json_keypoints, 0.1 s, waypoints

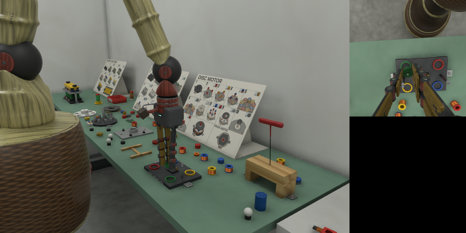R 414 -205 78, 0 1 -100, -12 99 1, 24. Base. Camera 98 -934 449, 40 87 -28, 91 -42 -1
{"arm": {"points": [413.0, -206.3, 197.8, 416.2, -226.5, 77.6, 410.9, -183.3, 78.1]}, "base": [0.0, 0.0, 0.000]}

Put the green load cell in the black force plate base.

{"arm": {"points": [413.9, -212.9, 181.1, 415.4, -223.2, 61.1, 412.8, -203.2, 61.1]}, "base": [-0.1, -0.1, 0.000]}
